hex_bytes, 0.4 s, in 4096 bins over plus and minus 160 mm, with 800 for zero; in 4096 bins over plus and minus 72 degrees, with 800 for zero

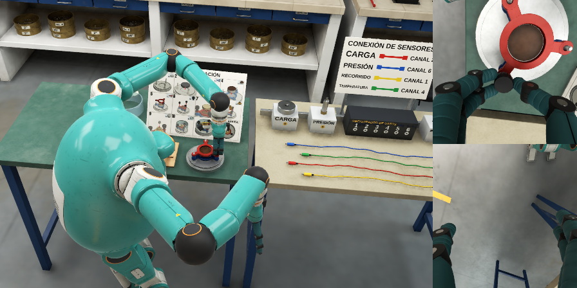R 145 1099 838, 0 100 0, -42 0 91, 126, tips 0 -75 146, 12 74 147, -12 74 147. L 53 1175 1300, 0 100 0, -3 0 100, 17, tips 0 18 145, 12 -17 147, -12 -15 146. Base. Camera 1260, 3 66 75, 100 -4 0

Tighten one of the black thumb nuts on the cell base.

8008008008008008000008008008008008008008008008007EB80380E805801C33FB38008008008008008008008127FB800800800
